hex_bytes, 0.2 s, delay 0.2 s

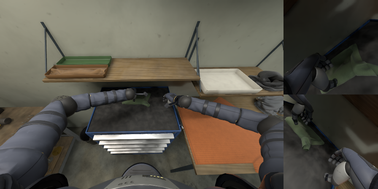R 190 597 437, -5 99 15, -30 -15 94, 38, tips 15 21 124, 21 73 126, 4 73 125, -12 73 121, -27 75 109. L -62 613 503, 0 99 10, 1 10 -99, 38, tips 15 -21 124, 21 -73 125, 4 -73 125, -12 -73 122, -28 -75 109. Base. Head 0 49. Camera 1645, 0 75 66, 100 0 0

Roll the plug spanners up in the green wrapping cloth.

8008008008008008009BE8008008008008008008008008008008008008008008008018068287E28007FF9188008288008047E18037FD7DB8058007DC7FF7FF7DC800800800800800800
